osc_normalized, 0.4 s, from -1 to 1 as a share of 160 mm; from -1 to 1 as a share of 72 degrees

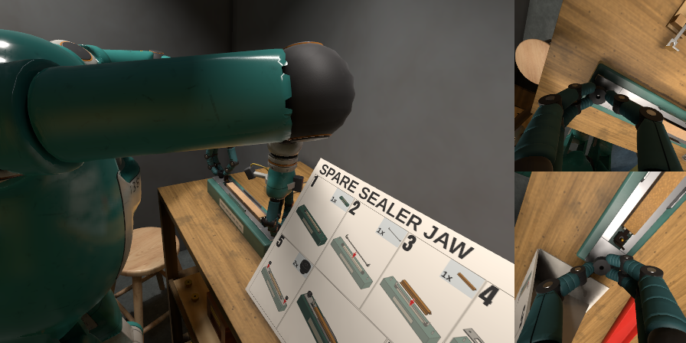R 434 -66 77, 0 0 -100, 66 75 0, 14, tips 0 -16 144, 12 16 146, -12 14 145. L 381 246 79, 0 0 -100, 59 -81 0, 14, tips 0 15 144, 12 -15 146, -12 -17 146. Base. Camera 185 -606 486, 31 85 -42, 95 -32 5

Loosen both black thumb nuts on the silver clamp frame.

[0.002, 0.006, 0.013, -0.004, -0.001, -0.577, 0.64, 0.000, -0.063, 0.022, 0.000, 0.061, 0.015, 0.000, 0.054, 0.012, 0.003, 0.001, 0.013, 0.001, 0.003, -0.597, 0.65, 0.000, 0.092, 0.027, 0.000, -0.086, 0.019, 0.000, -0.086, 0.019, 0.000, 0.000, 0.000]
